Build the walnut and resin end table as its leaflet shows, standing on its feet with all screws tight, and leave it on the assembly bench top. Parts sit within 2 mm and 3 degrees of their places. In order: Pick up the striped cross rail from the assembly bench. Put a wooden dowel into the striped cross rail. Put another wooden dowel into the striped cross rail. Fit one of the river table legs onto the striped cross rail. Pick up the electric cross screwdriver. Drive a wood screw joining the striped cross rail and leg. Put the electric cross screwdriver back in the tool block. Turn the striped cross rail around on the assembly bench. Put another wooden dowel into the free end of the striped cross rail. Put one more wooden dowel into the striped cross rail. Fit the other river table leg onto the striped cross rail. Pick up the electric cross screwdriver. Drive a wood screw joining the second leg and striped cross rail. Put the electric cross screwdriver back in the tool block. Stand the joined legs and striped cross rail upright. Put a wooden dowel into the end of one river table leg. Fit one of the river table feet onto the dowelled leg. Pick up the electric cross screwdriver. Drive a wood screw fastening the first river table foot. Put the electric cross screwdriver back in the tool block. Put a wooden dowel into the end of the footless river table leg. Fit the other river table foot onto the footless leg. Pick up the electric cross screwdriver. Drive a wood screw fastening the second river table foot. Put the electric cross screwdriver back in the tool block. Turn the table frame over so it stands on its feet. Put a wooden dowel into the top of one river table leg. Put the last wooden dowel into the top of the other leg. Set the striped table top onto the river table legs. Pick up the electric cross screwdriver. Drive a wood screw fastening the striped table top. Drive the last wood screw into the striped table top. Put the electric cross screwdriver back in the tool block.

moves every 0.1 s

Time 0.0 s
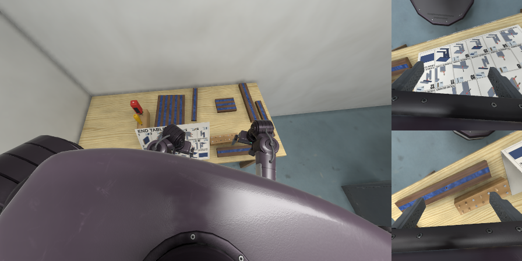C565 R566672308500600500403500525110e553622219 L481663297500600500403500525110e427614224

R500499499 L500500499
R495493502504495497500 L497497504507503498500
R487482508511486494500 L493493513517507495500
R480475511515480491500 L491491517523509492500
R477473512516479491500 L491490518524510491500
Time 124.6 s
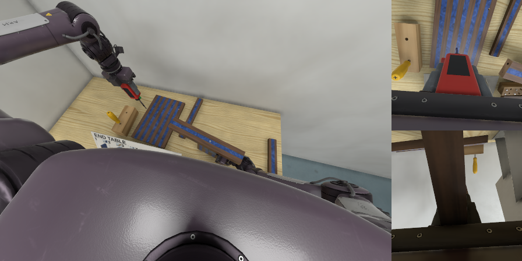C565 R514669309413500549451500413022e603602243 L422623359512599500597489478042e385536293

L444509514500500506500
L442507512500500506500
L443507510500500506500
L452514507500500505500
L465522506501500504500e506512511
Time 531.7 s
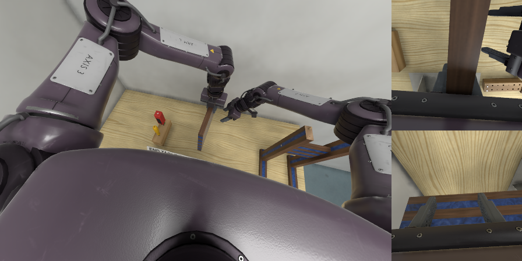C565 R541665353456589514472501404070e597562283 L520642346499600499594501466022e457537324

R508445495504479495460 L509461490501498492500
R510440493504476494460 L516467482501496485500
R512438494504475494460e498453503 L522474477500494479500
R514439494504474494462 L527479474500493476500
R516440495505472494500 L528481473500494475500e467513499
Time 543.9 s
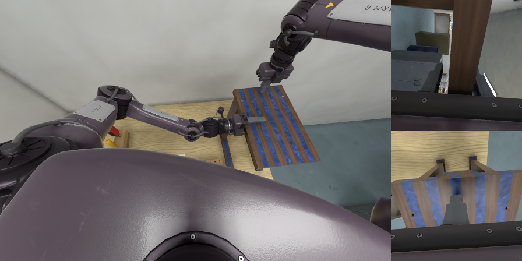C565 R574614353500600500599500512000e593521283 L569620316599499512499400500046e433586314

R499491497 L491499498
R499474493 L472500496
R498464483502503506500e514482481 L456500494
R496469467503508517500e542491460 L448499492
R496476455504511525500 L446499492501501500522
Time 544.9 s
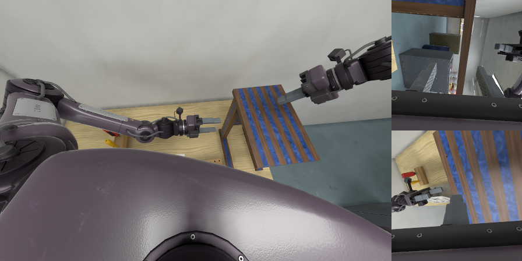C565 R572591319442580515579560487000e628532233 L520623315598513512513401501068e392566301

R496489472499505516500 L437516510498501517500e461469459
R497494486499503509500 L437516511498501517500
R499498495 L436517510498501518500
L436517510499501518500
L437517510499501517500
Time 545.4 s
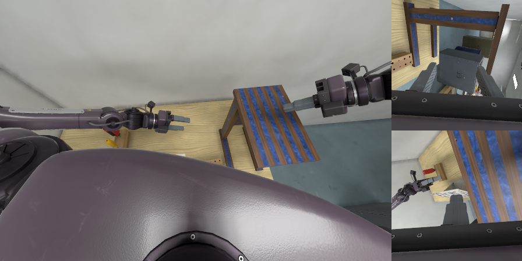C565 R572588311431571518568571482000e630539222 L486632320589544510544410503068e376552278

L437516510498500518500
L437515510498500518500
L436516510498501518500
L435516510498501518500e498499488
L435515511498500518500e499501491
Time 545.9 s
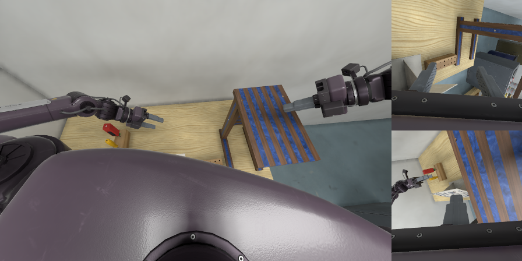C565 R572588311431571518568571482000e630539222 L452641326570570508570429506068e373547264

L435514511498500518500
L434514510498500518500
L433514510498500518500
L434513510498501518500
L435513510498501518500
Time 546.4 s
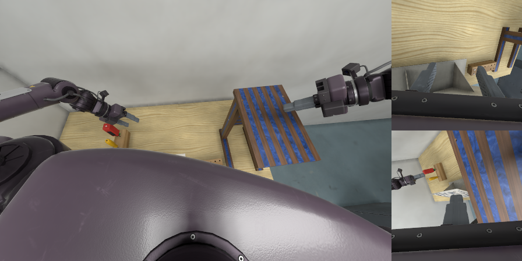C565 R572588311431571518568571482000e631539222 L416648332544590505589456508068e373547264

L435513510498500518500
R500500499 L434513510498500518500
L435513509498500518500
L437513509498500518500
L444517508498501517500
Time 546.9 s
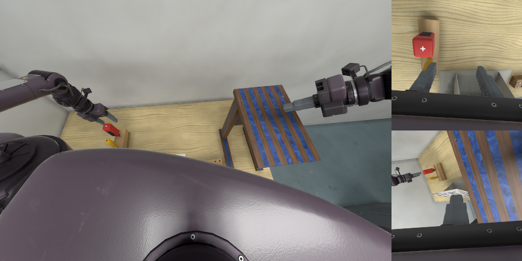C565 R572588311432571518569571482000e631539222 L381656337513599501599487509068e374548272

L454521507499501514500
L473522504500500508500
L491519500
L499513499
L501507499
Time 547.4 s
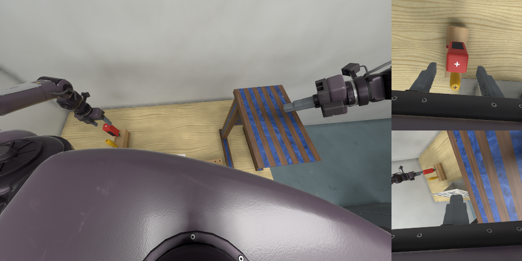C565 R572588311432571518569571482000e631539222 L368667338501600500600499508068e377552279

L501503499
L501501499
hold
hold
hold
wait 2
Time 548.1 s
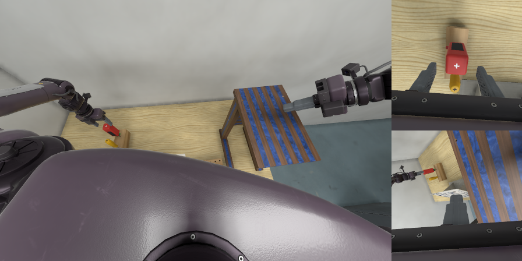C565 R572588311432571518569571482000e631539222 L368668339501600500600499508068e377552279

R502500497 L501498498
R503500497
L501498499
hold
hold
L501508499500500501500
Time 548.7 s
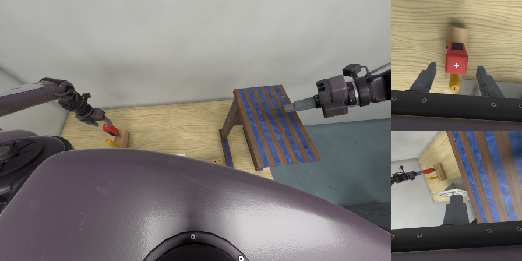C565 R572588311431571518568571482000e631539222 L368667339501600500600499508068e377552279

L500517499
L500523498500501501500
L500526498
L501527499
L501527499
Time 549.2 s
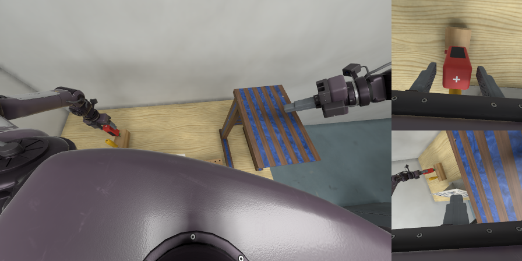C565 R572588311432571518569571482000e631539221 L368680338500600500600500507068e381558285

L501525499
L501521499
L501516499
L500511498
L500505499
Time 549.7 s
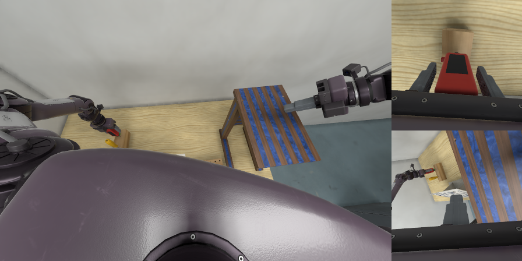C565 R572588311432571518569571482000e631539221 L368692338499600500600501507068e385565290

L501501499
hold
L501499499500500500460
L500499499500500500460
L500499499500500500460
L500499499500500500460
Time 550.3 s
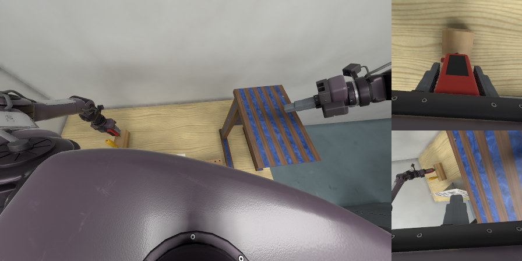C565 R572588311432571518568571482000e631539221 L368692338500600500600500507049e385566290

L501499499501500500460
L501499499501500500490
L501499499500500500490
L501499499500500500490
hold
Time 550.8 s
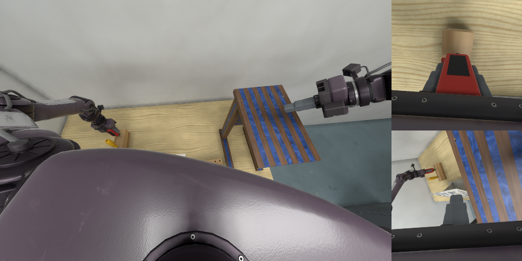C565 R572588311432571518569571482000e631539221 L368692338499600500600501507042e385566290

hold
hold
hold
L500480499
L500459499
R501499498 L500444499
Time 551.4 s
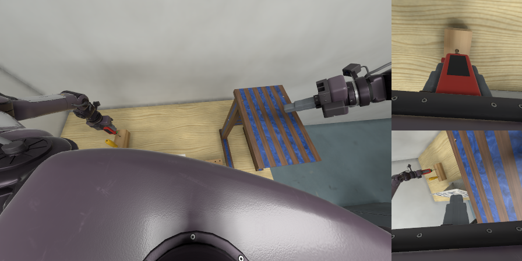C565 R572588311432571517569571482000e631539221 L368681338499600500600501507042e382560286

L502438498
L508437496
L516441492500502499500
L531455486500509498500
L545469479500515497500
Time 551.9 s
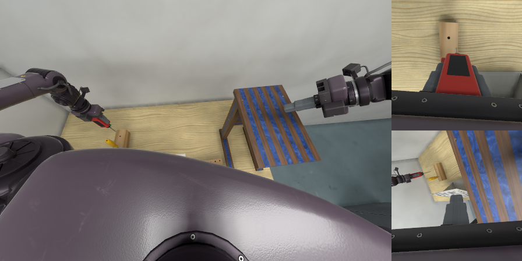C565 R572588311432571517569571482000e631539222 L378653334501600501600499498042e374547270

L554479477500516497500
L557485477501516497500e497498487
L559489479501515497500
L561491482500514497500
L561494484500514498500
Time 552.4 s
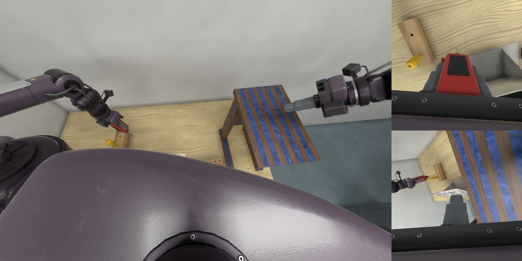C565 R572588311432571518569571482000e631539222 L410647324506600501595494470042e373545264

L561495487501515499500
L561496489501517499500
L560497490501518499500
L561497492501518500500
L562498493501518500500
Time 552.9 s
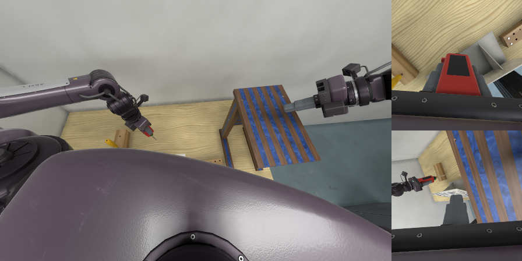C565 R572588311432571518569571482000e631539222 L443646319507600500580495440042e377551281

L562498494501517500500e528514553
L561498494502516500500
L561499493502517500500
L562500489501519499500e551510549
L561498487501521499500e557497547
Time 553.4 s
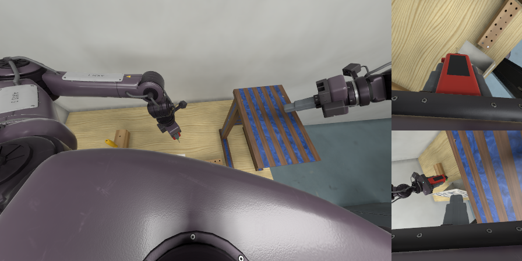C565 R572588311432571518568571482000e630539221 L477646315507600500555496417042e398558308

L557497484502522500500e562486543
L553497475502520501500e567484536
L544496465501518502500e568485526
L523497454500518503500e557482516
L501502445500517504500e544491509
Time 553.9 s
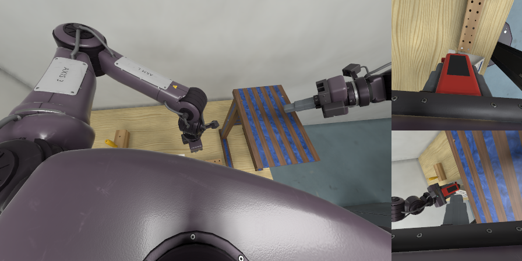C565 R572588311431571517568571482000e629539221 L498646296503600500521500402042e432551326

L490520452500513503500e532510503
L490538465500509502500
L495547482e511537496
L498547494499501500500e502536493
L499535498e500524494
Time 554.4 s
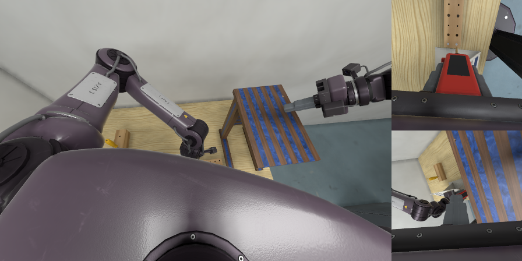C565 R572588311431571517568571482000e630539222 L496668284499600500510500400042e444564325

L499521499e500513496
L499512499e500508497
L498506498
L499502498
hold
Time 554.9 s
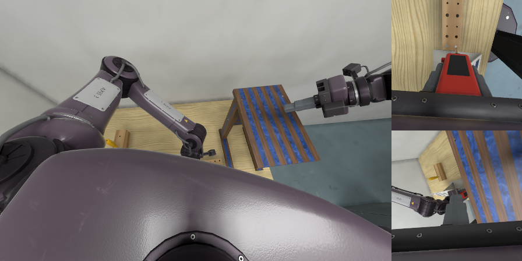C565 R572588311431571518568571482000e630539222 L496673284500600500510500400042e444569324

L499499500
hold
hold
hold
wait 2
L497499499
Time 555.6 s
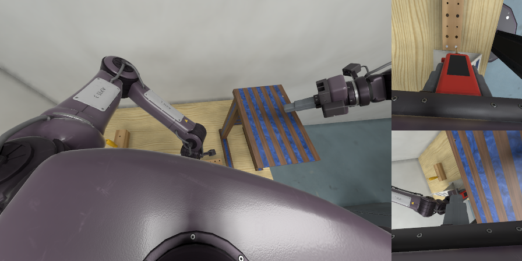C565 R572588311431571518568571482000e630539222 L496673284500600500510500400042e444569324

hold
hold
hold
L497502500
L496506500
L496507500
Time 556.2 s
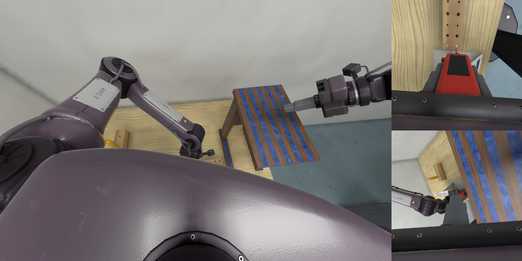C565 R572588311431571518568571482000e630539222 L495675284500600500510500400042e443569324

L498507499
L499506499
L499505499
L499504499
L499504499
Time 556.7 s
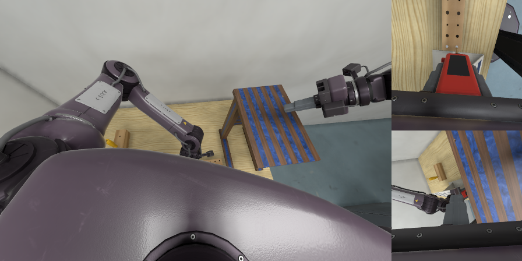C565 R572588311431571518568571482000e630539221 L495679284500600500510500401042e443572323

L499504499
L499504499
L498504500
hold
L498504500500500500500
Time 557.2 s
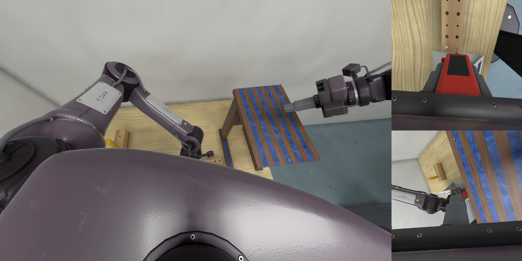C565 R572588311431571518568571482000e630539222 L495680284500600500510500400042e443572323

hold
L498503500
hold
hold
L498483499
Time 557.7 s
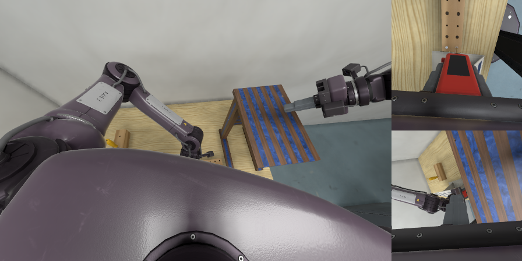C565 R572588311431571518568571482000e630539222 L495680284500600500510500400042e443572323

L498461500
L499445500
L499438499
L499436500e503456506
L500437502e506442507
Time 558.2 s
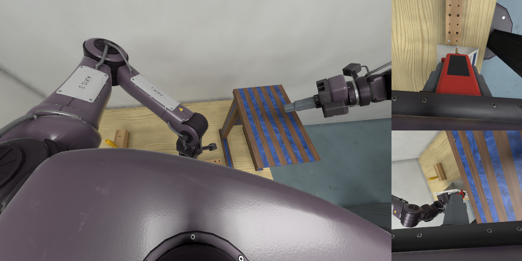C565 R572588311431571518568571482000e630539221 L495652284500600500510500400042e441555327

L501438509500498501500e501432500
L502440519500496501500e488439494
L503444528500495500500e478445488
L503448534500493500500e476452484
L504448538500493500500e479455481
